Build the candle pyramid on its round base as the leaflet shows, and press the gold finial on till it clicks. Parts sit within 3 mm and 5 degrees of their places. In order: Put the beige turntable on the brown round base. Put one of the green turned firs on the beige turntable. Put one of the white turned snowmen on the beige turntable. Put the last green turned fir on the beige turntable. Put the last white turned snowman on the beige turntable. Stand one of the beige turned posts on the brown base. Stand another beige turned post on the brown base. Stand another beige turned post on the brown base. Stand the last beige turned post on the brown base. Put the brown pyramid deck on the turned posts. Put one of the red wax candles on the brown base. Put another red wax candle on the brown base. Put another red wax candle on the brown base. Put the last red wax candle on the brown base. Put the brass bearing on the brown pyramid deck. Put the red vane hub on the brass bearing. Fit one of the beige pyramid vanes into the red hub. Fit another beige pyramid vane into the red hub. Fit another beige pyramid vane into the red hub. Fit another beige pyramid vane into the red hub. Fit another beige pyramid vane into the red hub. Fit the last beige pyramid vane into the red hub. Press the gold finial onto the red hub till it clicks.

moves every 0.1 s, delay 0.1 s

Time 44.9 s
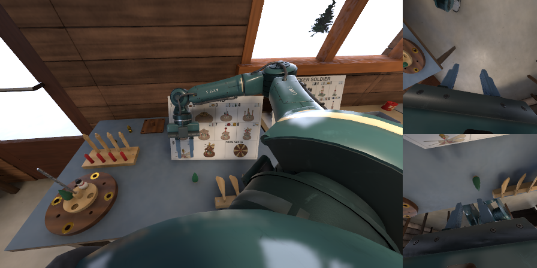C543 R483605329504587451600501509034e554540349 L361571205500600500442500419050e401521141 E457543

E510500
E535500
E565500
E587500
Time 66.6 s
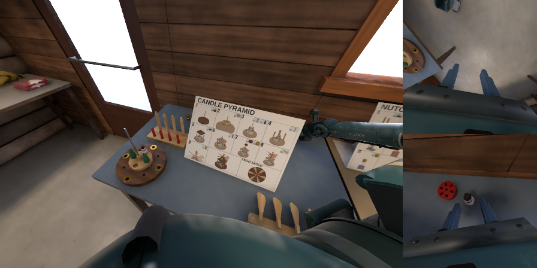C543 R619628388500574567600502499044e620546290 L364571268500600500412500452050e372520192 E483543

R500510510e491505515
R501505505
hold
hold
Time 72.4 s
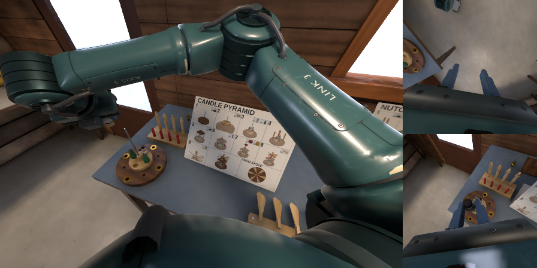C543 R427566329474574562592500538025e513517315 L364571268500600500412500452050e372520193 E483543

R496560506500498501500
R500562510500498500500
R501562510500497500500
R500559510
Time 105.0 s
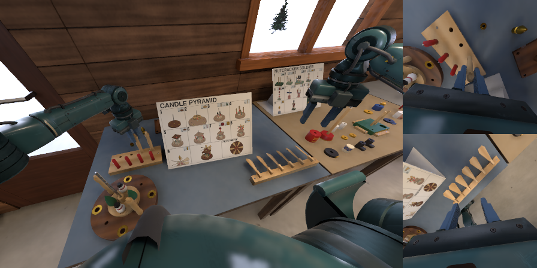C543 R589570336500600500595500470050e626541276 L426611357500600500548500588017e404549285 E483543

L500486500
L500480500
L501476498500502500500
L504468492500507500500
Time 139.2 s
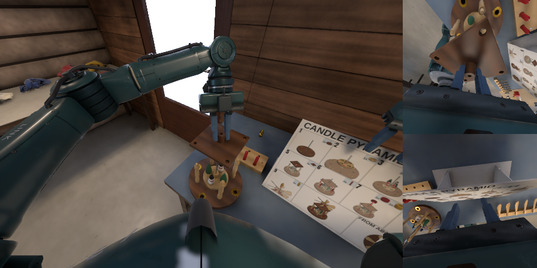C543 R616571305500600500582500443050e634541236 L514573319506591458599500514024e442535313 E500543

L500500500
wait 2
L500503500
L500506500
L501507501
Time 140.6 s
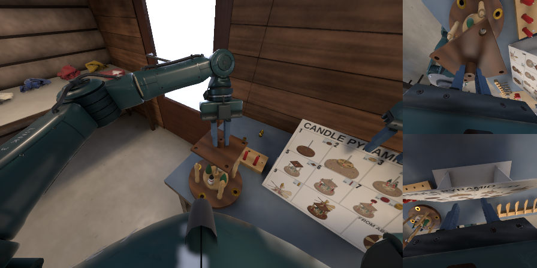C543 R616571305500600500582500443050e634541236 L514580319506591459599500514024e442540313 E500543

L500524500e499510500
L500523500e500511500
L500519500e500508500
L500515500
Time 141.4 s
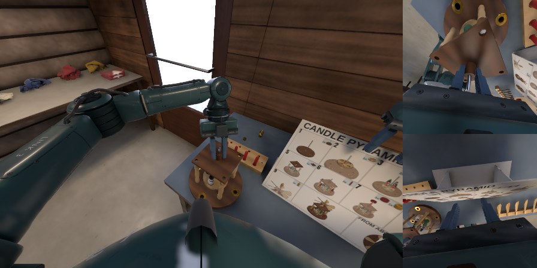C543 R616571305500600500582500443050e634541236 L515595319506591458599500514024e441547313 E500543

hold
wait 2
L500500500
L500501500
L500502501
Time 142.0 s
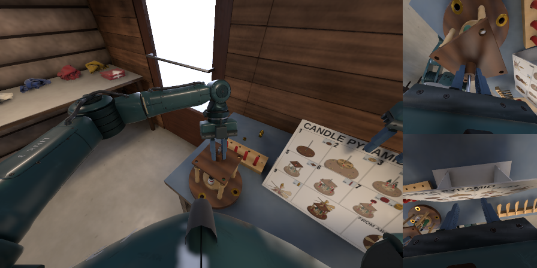C543 R616571305500600500582500443050e634541236 L515596319506591459599500514024e441547313 E500543

L500503501
L500504500
L500504500
L500505500
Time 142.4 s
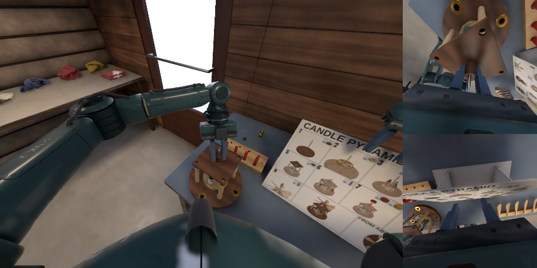C543 R616571305500600500582500443050e634541236 L515598319506591458599500514024e442548313 E500543

L500506500
L500506500
L500505500
L500503500
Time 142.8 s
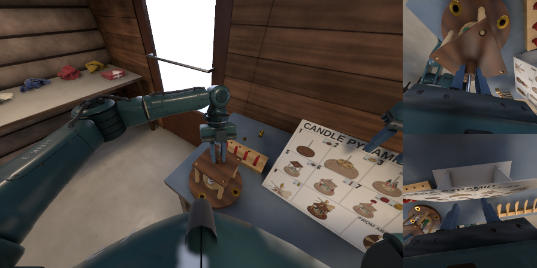C543 R616571305500600500582500443050e634541236 L515600319506591459599500514024e442549313 E500543

hold
hold
L500500500500500500517
hold
hold
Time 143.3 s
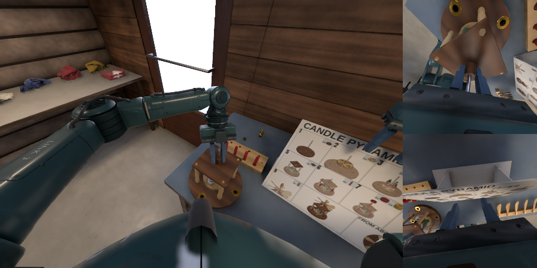C543 R616571305500600500582500443050e634541236 L515601319506591458599500514029e442549313 E500543

hold
hold
hold
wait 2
R492502506500500500480 L499491504
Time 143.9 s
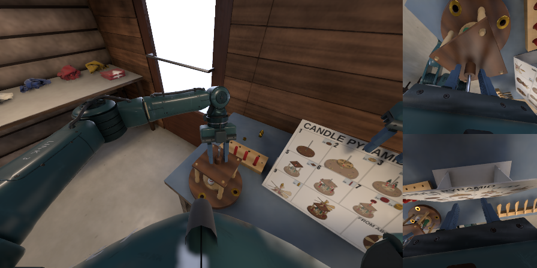C543 R616571305500600500582500443050e634541236 L515601319506591458599500514041e442549313 E500543

R483505513499501500500 L499481508500500500510
R471509521499502501500 L499469510501498500500
R462511528499503501500 L498460509501495501500e498476501
R457512532498503502500 L492453507502491501500e491472501
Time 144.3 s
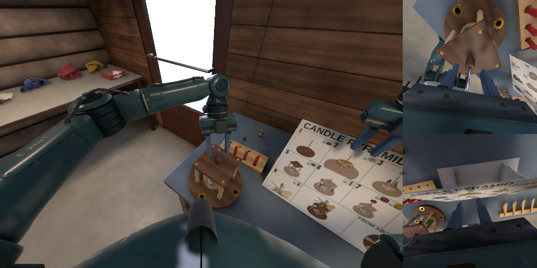C543 R605574313499600499581500441030e633536246 L514589323507591459599500517051e442543313 E500543

R453513534497504502500 L485449505503488501500e480472499
R452513534497505503500 L473456501503485501500e465476496
R452514534498505503500 L463467497503483501500
R453514534498506504500 L455481495503482501500
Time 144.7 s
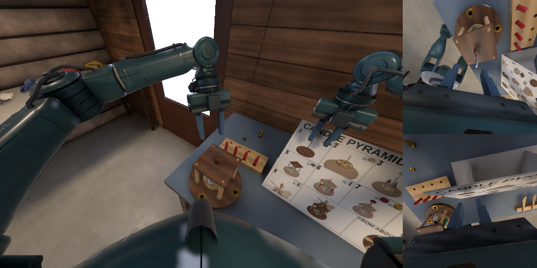C543 R585580327495600494577500436030e626529266 L503570324513593466593500537051e428533312 E500543

R453513534497506504500 L452490494504481502500
R452513534497506504500e468493547 L450498493504480503500
R453513534497506504500 L451501493503479503500
R453513535497506504500 L451502492503478503500
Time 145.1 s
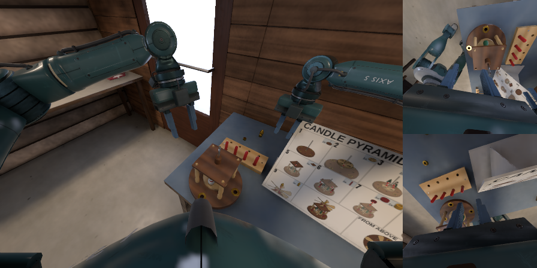C543 R565586342489599489571500430030e613526286 L483568321519595477578500563051e405532303 E500543

R453513534498506504500 L452502493503478504500e455498470
R453515534498506503500 L452502493503478505500e458496467
R454518533498505503500 L452502492502477505500
R456526530498505503500 L451502492502477505500
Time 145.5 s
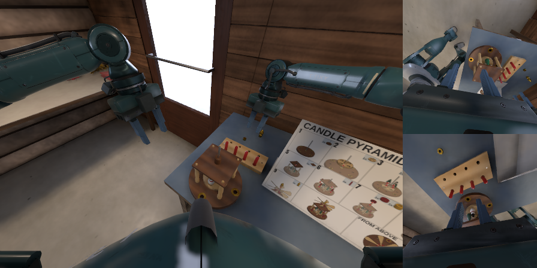C543 R545592356484598485565500424030e595530301 L462569318520597488553500585051e386532289 E500543

R461533525499504503500 L452501493502477505500
R471539516499503502500 L452501493502477505500
R482539509500503502500 L451501493501478505500
R491533503 L450501492500478506500
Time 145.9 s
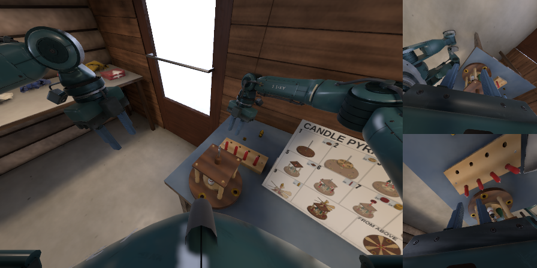C543 R533607363480597484562500421030e582540309 L441569316516599497522500598051e374534273 E500543

R496523500 L450501492500478506500
R499511499 L450501491500479505500
L449501491500480505500
L449502491499481505500
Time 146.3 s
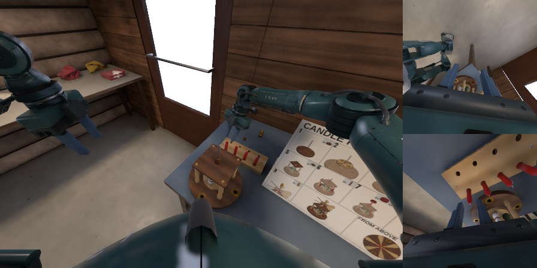C543 R531614363479597485561501421030e581543309 L420570312509600501490500599051e367536257 E500543

L448502491499481505500
L447501491499483504500
L447501490499485504500
L450501491499487503500
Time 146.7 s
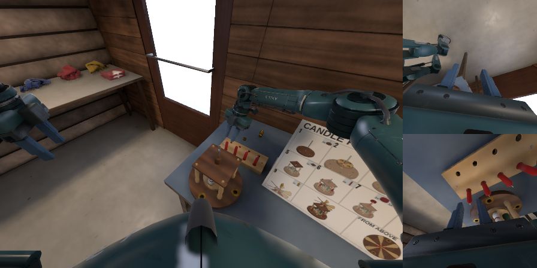C543 R531613363479597485561501421030e581543309 L397570308502600501465500594051e364539242 E500543

L457501492499491502500
L467501494499494502500
L478500496499496502500
L489500499500498501500
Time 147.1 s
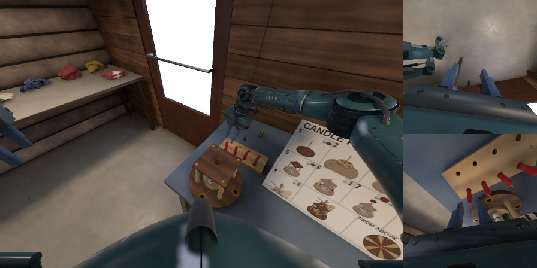C543 R531613363479597485561501421030e581543309 L382571305500600500455500589051e364539236 E500543

L497500500
hold
hold
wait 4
R498504499
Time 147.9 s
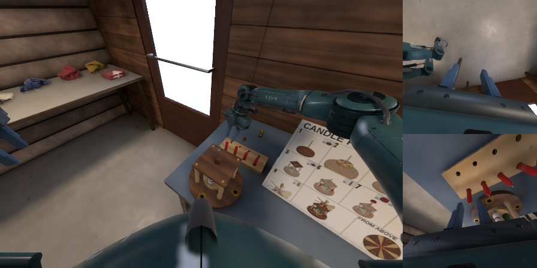C543 R531613363479597485561501421030e581543309 L381571305500600500455500589051e364540236 E500543

R496509499
R495515498
R495518497
R496518496
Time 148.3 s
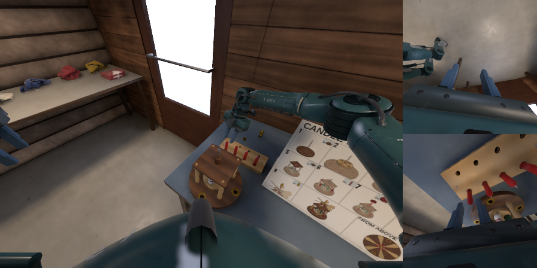C543 R530618362479597485561501421030e580546309 L381571305500600500455500589051e364540236 E500543

R497514498
R498509499
hold
R500500500
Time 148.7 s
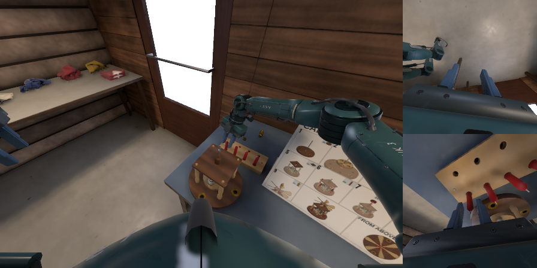C543 R529623361479597485561501421030e579548309 L381571305500600500455500589051e364540236 E500543

R501499500500500500481
hold
R500500500
hold
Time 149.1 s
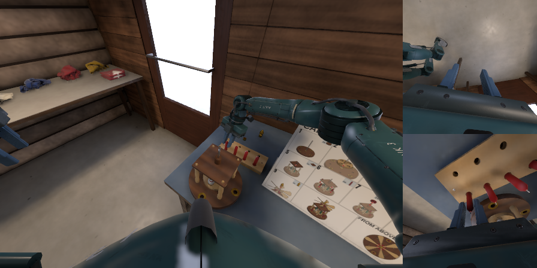C543 R529623361479597485561501421014e579548309 L381571305500600500455500589051e364540236 E500543

hold
hold
R500494500500500500496
R500488500500500500504
R500484500
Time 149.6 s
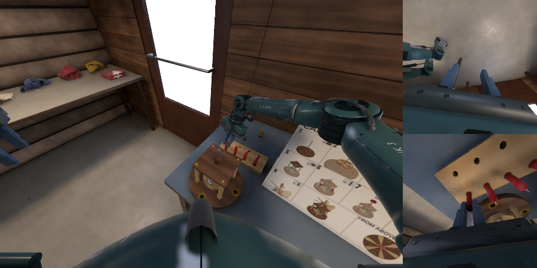C543 R529621361479597485561501421013e579547309 L381571305500600500455500589051e364540236 E500543

R500482499500499500500
R502476494500496501500
R505471486500493501500
R507475474500490500500
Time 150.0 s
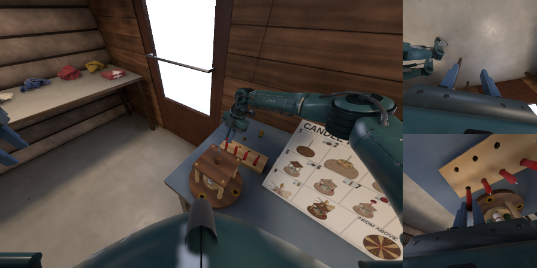C543 R529612360479597485564502423013e584541308 L381571305500600500455500589051e364540235 E500543

R506483464499487500500e523482490
R498497461499487500500e518489491
R490508465500489500500
R488514473500492500500 L500500501
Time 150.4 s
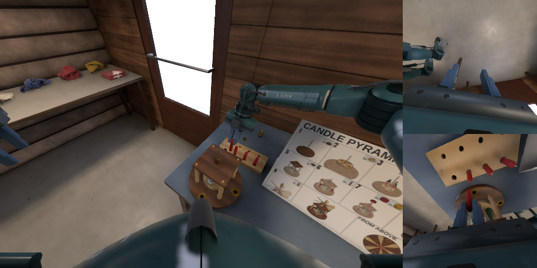C543 R530608345482597481576502435013e592536304 L381571305500600500455500589051e364540236 E500543

R491515483499496500500
R495514492
R498513498
hold
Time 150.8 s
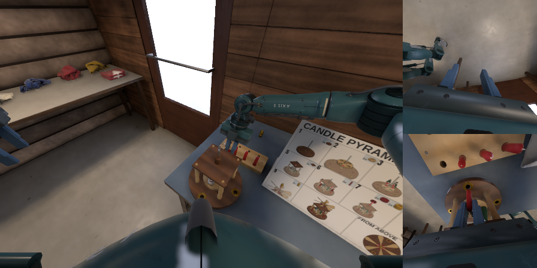C543 R527614339484597480579501439013e591539305 L381571306500600500455500589051e364539236 E500543

R500502500
hold
hold
R500503500
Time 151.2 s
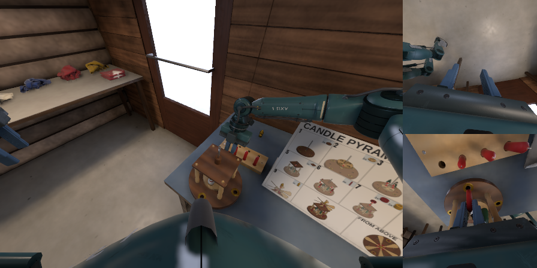C543 R527615339483597480579501439013e591539305 L381571306500600500455500589051e364539236 E500543

R500506501501500500500
R500507501
R500506500
R500505500
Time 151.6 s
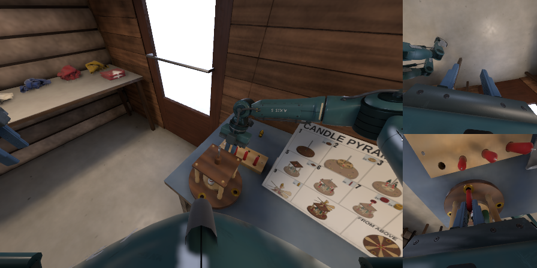C543 R527617339483597481579501439013e591541305 L381571306500600500455500589051e364539236 E500543

R500504500
R500504500
R500505500
R500507500
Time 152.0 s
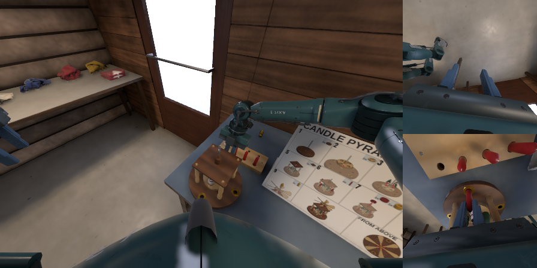C543 R527619339483597481579501439013e591542305 L381571306500600500455500589051e364539236 E500543

R500508500
R500508500
R500506500
R500504500
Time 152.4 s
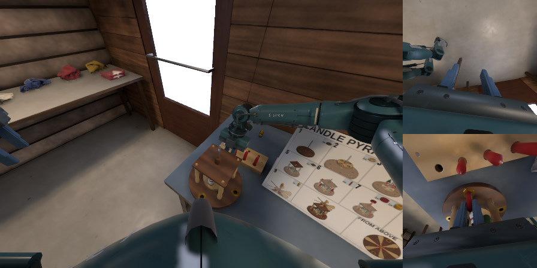C543 R527622339483597481579501439013e590543305 L381571306500600500455500589051e364539236 E500543

hold
hold
R500501500500500500515
R500501500500500500511
hold
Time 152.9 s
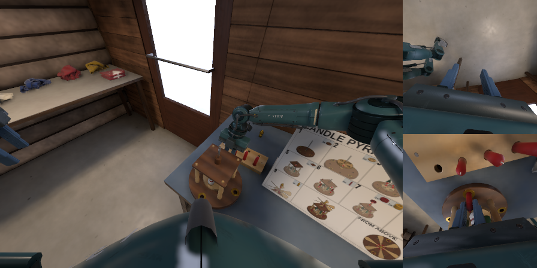C543 R527623339483597481579501439024e590544305 L381571306500600500455500589051e364540236 E500543

hold
hold
hold
hold
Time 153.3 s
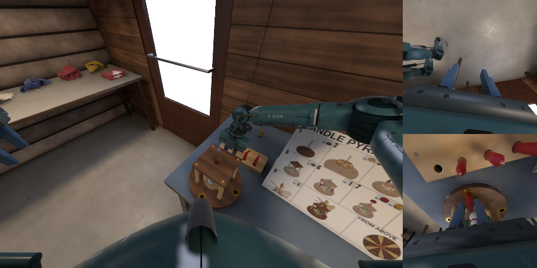C543 R527623339483597481579501439024e590544305 L381571306500600500455500589051e364539236 E500543

hold
R502490502
R504480505500500500506
R508475511
R513476516498500501500
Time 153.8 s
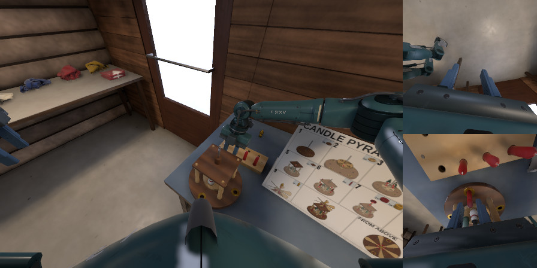C543 R528616341483597481579502439030e591541305 L381571306500600500455500589051e364540236 E500543

R520477525494500504500
R525478531491499506500
R527482533491499506500
R524488529492500505500
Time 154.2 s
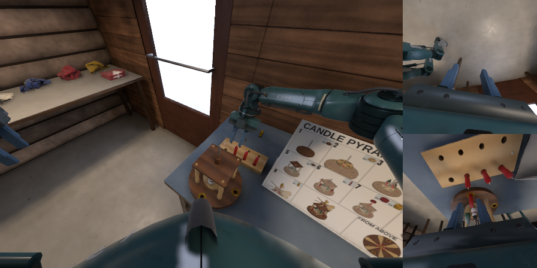C543 R538607353477593471580501440030e588541306 L381571306500600500455500589051e364539236 E500543

R517500519494500504500
R509513509496500503500
R502518501
R498517496
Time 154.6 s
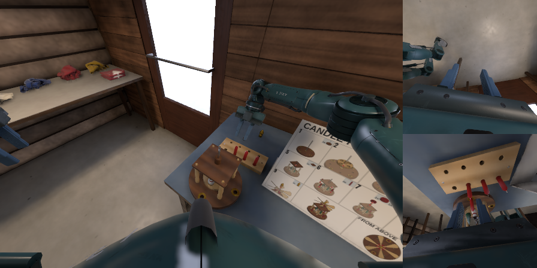C543 R543610358472589465580501440030e582546308 L381571306500600500455500589051e364540236 E500543

R497511496500500500500
hold
hold
hold
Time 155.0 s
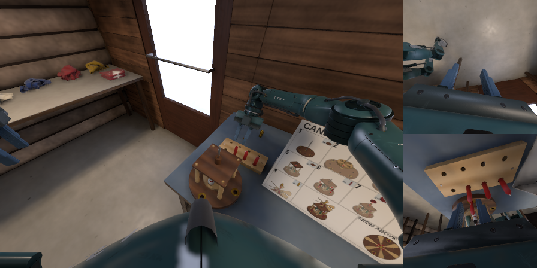C543 R542613358472589465580501440030e582547308 L381571306500600500455500589051e364539236 E500543

R499504498
R497509496
R495516493
R494519492
R494519492
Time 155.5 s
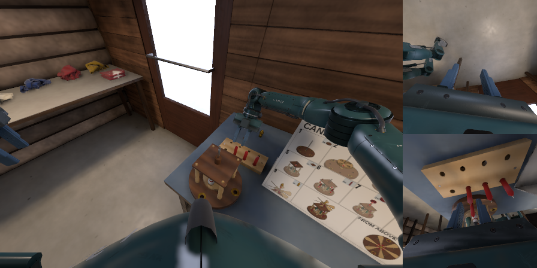C543 R540617355472589465580501440030e583550308 L381571306500600500455500589051e364539236 E500543

R495515494
R497509496
hold
hold
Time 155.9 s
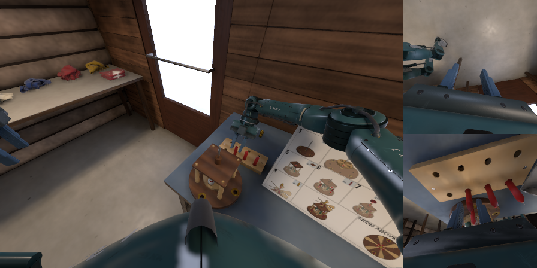C543 R538623353472589465580501440030e583552307 L381571306500600500455500589051e364540236 E500543

R501500500500500500481
hold
hold
hold
hold
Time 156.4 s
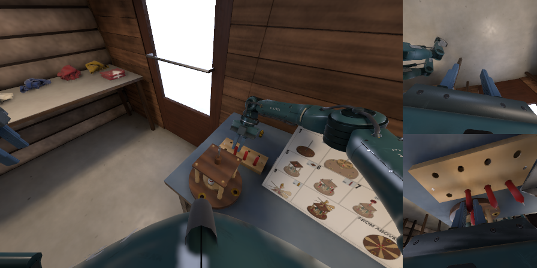C543 R539623353472589465580501440014e583552307 L381571306500600500455500589051e364539236 E500543

R500500500500500500496
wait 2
R500493501500500500504
R500486501
R499480500500501500500
R499477499500502500500
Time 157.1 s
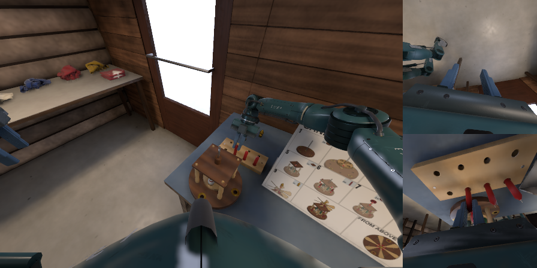C543 R539619354472589465580501440013e585549307 L381571306500600500455500589051e364539236 E500543

R500465499500505500500
R500455496500508500500
R502451486500512500500e529470486 Le500500501
R505455475499516500500
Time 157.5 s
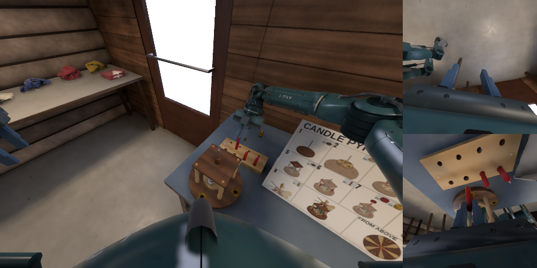C543 R539603352469590468574501433013e593539303 L381571306500600500455500589051e364540236 E500543

R508467462499519500500
R509481453499520501500
R510494449499520501500
R510501450499521500500
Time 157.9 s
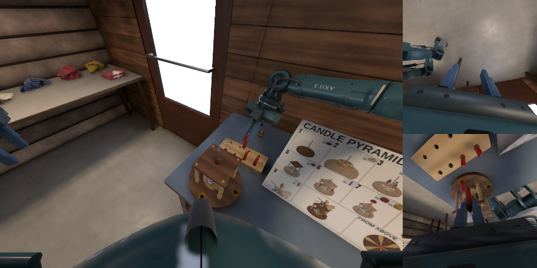C543 R542591335461589477553501415013e613533288 L381570306500600500455500589051e364540236 E500543

R510504449499522500500
R510505449500522500500
R508508449500521500500
R504511452499520500500
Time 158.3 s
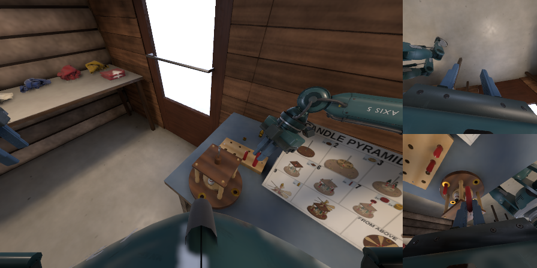C543 R546593314456589491523501403013e627535266 L381570306500600500455500589051e364540236 E500543

R493518465499517500500
R482525479499515500500
R471529498500513500500e490501526
R466530512500511501500e481500543
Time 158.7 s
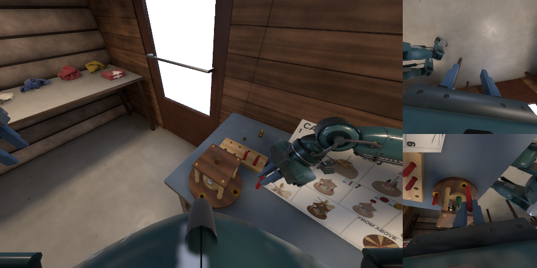C543 R542602301455589501498500400013e628538264 L381570306500600500455500589051e364540236 E500543

R470526517500508501500
R479521514500506500500
R489517508
R497514503
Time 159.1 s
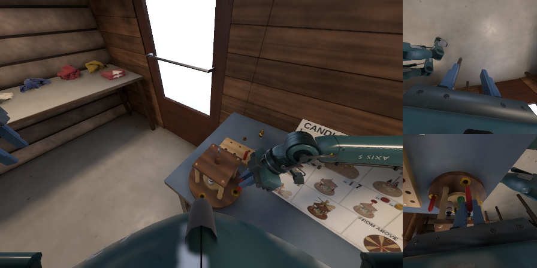C543 R531612307455589506488500401013e621539277 L381570306500600500455500589051e364539236 E500543

R501509501
hold
hold
R500500500
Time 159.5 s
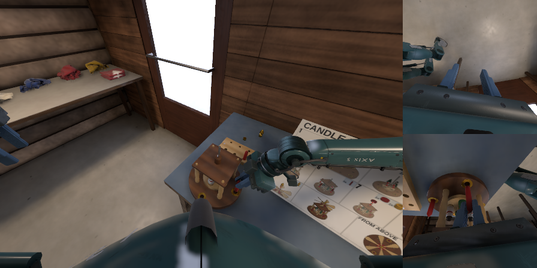C543 R531615307455589506487500401013e621540278 L381570306500600500455500589051e364539236 E500543

hold
R500503501
R500505501
R500506500
R499506500501500500500
R499505500
